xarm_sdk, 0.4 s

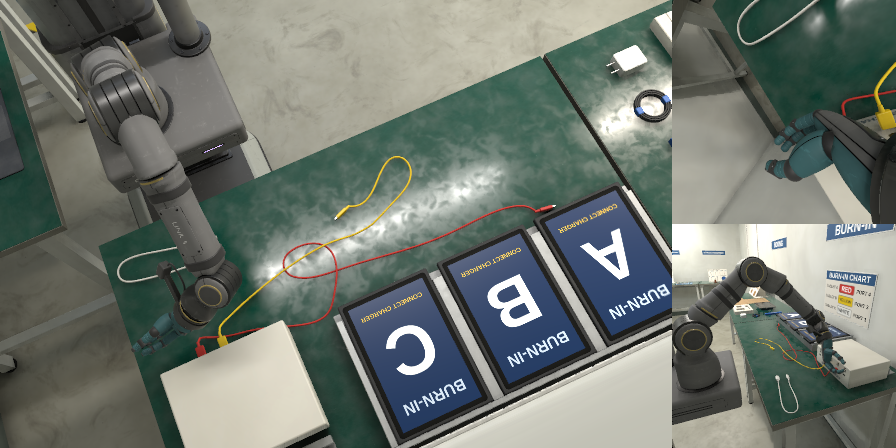R 519 -134 898, 18 -98 -9, -10 7 -99, 22, tips 13 22 105, 20 57 105, 6 57 105. Base. Camera 869 174 2081, -33 8 -94, 40 91 -7
arm.set_servo_cartesian([519.5, -134.5, 898.0, -94.9, -5.0, -169.3])
arm.set_gripper_position(233)
arm.move_thumb(13.0, 22.1, 104.7)
arm.move_index(19.9, 56.8, 105.1)
arm.move_middle(5.6, 56.7, 104.9)
base.move(0.0, 0.0, 0.0)

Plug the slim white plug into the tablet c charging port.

arm.set_servo_cartesian([519.4, -134.3, 898.1, -94.9, -5.0, -169.3])
arm.set_gripper_position(511)
arm.move_thumb(12.8, -6.2, 104.8)
arm.move_index(15.8, 84.9, 106.1)
arm.move_middle(4.4, 37.6, 74.3)
base.move(0.0, -0.2, 0.0)
